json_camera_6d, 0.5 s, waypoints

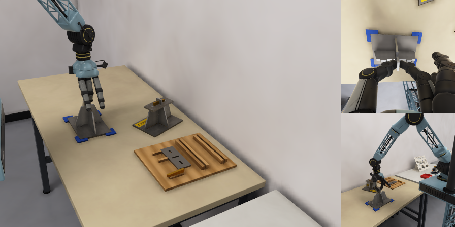R -359 -63 1445, 0 92 40, 51 34 -79, 0, tips 0 -13 175, 30 95 176, 0 9 178, -30 108 170. Camera 1614, 6 -88 -48
{"arm": {"position": [-0.359, -0.063, 1.445], "rotation": [0.860, -0.198, 0.470, 0.510, 0.343, -0.789], "gripper": 0.000, "thumb": [0.000, -0.013, 0.175], "index": [0.030, 0.095, 0.176], "middle": [0.000, 0.009, 0.178], "ring": [-0.030, 0.108, 0.170]}}

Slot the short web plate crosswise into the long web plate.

{"arm": {"position": [-0.360, -0.063, 1.448], "rotation": [0.859, -0.198, 0.473, 0.512, 0.329, -0.793], "gripper": 0.000, "thumb": [0.000, 0.004, 0.167], "index": [0.030, 0.095, 0.176], "middle": [0.000, -0.019, 0.162], "ring": [-0.030, 0.108, 0.170]}}
